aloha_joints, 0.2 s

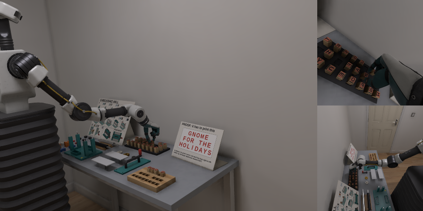R joints 33 11 53 16 -50 -11, 606 -328 63, 0 0 -100, 100 4 0, 10, tips 15 29 125, 15 65 126, 7 43 74, -10 40 66, -22 39 59. Torso joints 461. Base. Camera -436 -1559 595, 66 72 -20, 72 -68 -8
[0.571, 0.191, 0.929, 0.273, -0.875, -0.196, 0.10, 0.015, 0.029, 0.125, 0.015, 0.065, 0.126, 0.007, 0.043, 0.074, -0.010, 0.040, 0.066, -0.022, 0.039, 0.059, 0.461, 0.000, 0.000, 0.000]

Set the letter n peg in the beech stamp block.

[0.570, 0.191, 0.924, 0.274, -0.867, -0.198, 0.10, 0.014, 0.029, 0.125, 0.015, 0.065, 0.126, 0.007, 0.043, 0.074, -0.010, 0.040, 0.066, -0.021, 0.039, 0.059, 0.461, 0.000, 0.000, 0.000]
